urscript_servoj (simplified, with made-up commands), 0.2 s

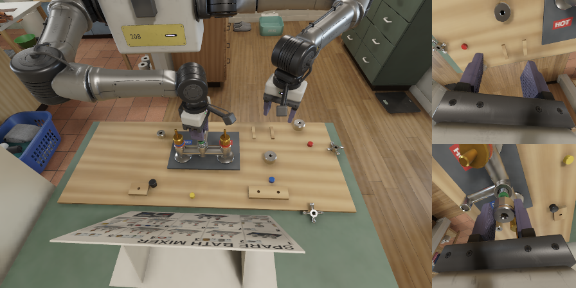R joints 86 -7 -97 92 -94 83 -156, 386 164 1005, 0 0 -100, 97 -25 0, 32. L joints 112 85 -118 130 87 -84 20, 352 399 1049, 0 0 -100, -43 -90 0, 60. Torso joints 389. Base. Camera 816 253 1485, -62 -6 -78, -4 100 -5
right: servoj([1.5026, -0.1182, -1.6971, 1.6045, -1.6430, 1.4566, -2.7277])
right: rq_move(169)
left: servoj([1.9628, 1.4837, -2.0653, 2.2764, 1.5262, -1.4741, 0.3465])
left: rq_move(91)
set_torso([0.389])
set_base([0.000, 0.000, 0.0000])

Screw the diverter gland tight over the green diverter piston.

right: servoj([1.5011, -0.1210, -1.6985, 1.6023, -1.6446, 1.4554, -2.7269])
right: rq_move(181)
